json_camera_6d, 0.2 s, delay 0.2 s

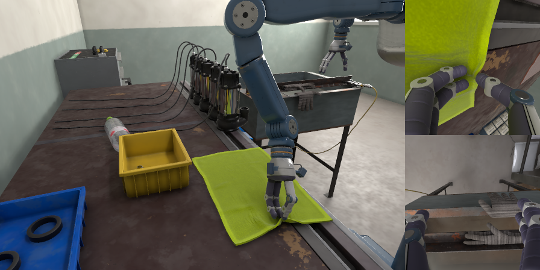R 695 -348 1339, 2 91 42, -96 14 -26, 126, tips 0 -75 146, 12 74 147, -12 74 147. L 210 210 678, -8 97 -22, 31 -18 -93, 11, tips 0 13 144, 12 -16 146, -12 -13 145. Camera 511, -2 -91 -42
{"right": {"position": [0.695, -0.348, 1.339], "rotation": [0.290, 0.399, -0.870, -0.957, 0.139, -0.255], "gripper": 0.126, "thumb": [0.000, -0.075, 0.146], "index": [0.012, 0.074, 0.147], "middle": [-0.012, 0.074, 0.147]}, "left": {"position": [0.210, 0.210, 0.678], "rotation": [0.948, 0.137, 0.288, 0.310, -0.182, -0.933], "gripper": 0.011, "thumb": [0.000, 0.013, 0.144], "index": [0.012, -0.016, 0.146], "middle": [-0.012, -0.013, 0.145]}}

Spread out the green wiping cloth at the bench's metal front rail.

{"right": {"position": [0.695, -0.347, 1.339], "rotation": [0.290, 0.400, -0.870, -0.957, 0.139, -0.255], "gripper": 0.126, "thumb": [0.000, -0.075, 0.146], "index": [0.012, 0.074, 0.147], "middle": [-0.012, 0.074, 0.147]}, "left": {"position": [0.210, 0.210, 0.678], "rotation": [0.948, 0.138, 0.288, 0.310, -0.182, -0.933], "gripper": 0.045, "thumb": [0.000, 0.031, 0.146], "index": [0.012, -0.033, 0.146], "middle": [-0.012, -0.029, 0.147]}}
